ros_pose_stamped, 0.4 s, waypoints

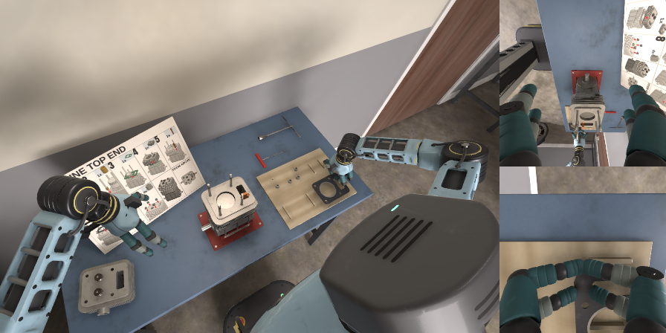R 403 -447 20, 0 -17 -99, -100 -1 0, 0, tips 19 -4 108, 19 6 107, -19 15 109, -19 -14 108. L 415 255 304, 0 -31 -95, 100 1 -1, 112, tips 19 67 131, 19 -66 131, -19 -66 131, -19 66 131. Base. Camera 117 174 923, 45 -30 -84, -48 -88 6
right_pose: {position: {x: 0.4025, y: -0.4466, z: 0.0201}, orientation: {x: 0.709, y: -0.700, z: 0.062, w: 0.060}}
right_gripper: {position: 0.0000}
right_thumb: {thumb_x: 0.0186, thumb_y: -0.0039, thumb_z: 0.1078}
right_index: {index_x: 0.0186, index_y: 0.0062, index_z: 0.1073}
right_middle: {middle_x: -0.0186, middle_y: 0.0146, middle_z: 0.1093}
right_ring: {ring_x: -0.0186, ring_y: -0.0136, ring_z: 0.1081}
left_pose: {position: {x: 0.4152, y: 0.2555, z: 0.3042}, orientation: {x: 0.695, y: 0.702, z: -0.112, w: 0.108}}
left_gripper: {position: 0.1117}
left_thumb: {thumb_x: 0.0186, thumb_y: 0.0666, thumb_z: 0.1314}
left_index: {index_x: 0.0186, index_y: -0.0661, index_z: 0.1310}
left_middle: {middle_x: -0.0186, middle_y: -0.0660, middle_z: 0.1310}
left_ring: {ring_x: -0.0186, ring_y: 0.0661, ring_z: 0.1310}
base: {forward: 0.0000, left: 0.0000, turn_left: 0.000}

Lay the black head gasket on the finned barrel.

right_pose: {position: {x: 0.4049, y: -0.4335, z: 0.0898}, orientation: {x: 0.709, y: -0.700, z: 0.062, w: 0.060}}
right_thumb: {thumb_x: 0.0186, thumb_y: 0.0029, thumb_z: 0.1020}
right_index: {index_x: 0.0186, index_y: -0.0047, index_z: 0.0985}
right_middle: {middle_x: -0.0186, middle_y: 0.0006, middle_z: 0.0990}
right_ring: {ring_x: -0.0186, ring_y: -0.0008, ring_z: 0.0989}
left_pose: {position: {x: 0.4148, y: 0.2556, z: 0.3043}, orientation: {x: 0.695, y: 0.702, z: -0.112, w: 0.109}}
left_gripper: {position: 0.1112}
left_index: {index_x: 0.0186, index_y: -0.0660, index_z: 0.1311}
left_middle: {middle_x: -0.0186, middle_y: -0.0659, middle_z: 0.1311}
left_ring: {ring_x: -0.0186, ring_y: 0.0660, ring_z: 0.1311}
base: {forward: -0.0001, left: -0.0001, turn_left: 0.000}
